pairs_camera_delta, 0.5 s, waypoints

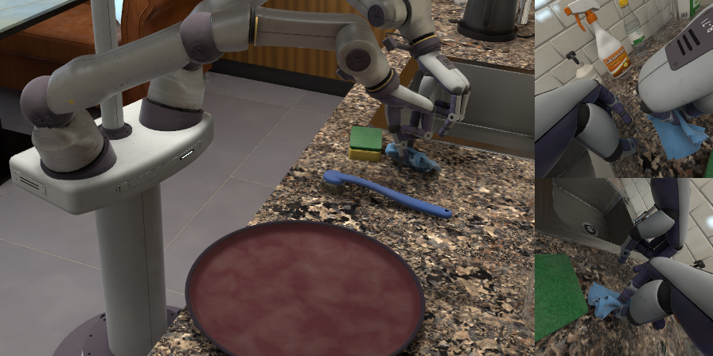R 279 -55 1384, 8 93 35, 91 -21 35, 0, tips 16 42 138, 23 57 139, 6 38 97, -11 27 74. L 347 -103 1424, -9 92 37, -75 -31 58, 8, tips 17 -27 137, 24 -68 138, 6 -36 99, -11 -31 89. Camera 694, 4 -86 -51

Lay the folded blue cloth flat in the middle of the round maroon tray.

R: position x=-6 y=-26 z=-26 rotation rx=-0.2 ry=-0.4 rz=+0.5 thumb thumb_x=+5 thumb_y=+38 thumb_z=-19 index index_x=-3 index_y=-37 index_z=-22 middle middle_x=+0 middle_y=-2 middle_z=-5 ring ring_x=+0 ring_y=+1 ring_z=-5 | L: position x=+0 y=+0 z=+0 grip=+1 thumb thumb_x=+0 thumb_y=+1 thumb_z=+0 index index_x=+0 index_y=-1 index_z=+0 middle middle_x=+0 middle_y=+0 middle_z=+0 ring ring_x=+0 ring_y=+0 ring_z=+0
